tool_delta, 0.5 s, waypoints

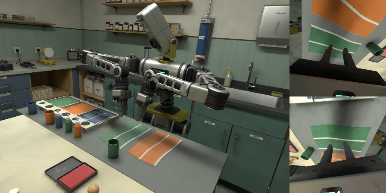R -83 374 842, 10 97 -23, 40 17 90, 35. L 2 371 801, -21 97 -9, -40 -17 -90, 35. Base. Camera 466, 2 31 95, 100 -7 0

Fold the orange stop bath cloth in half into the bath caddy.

R447490518494501509501 L554518503508498506500 B500500500
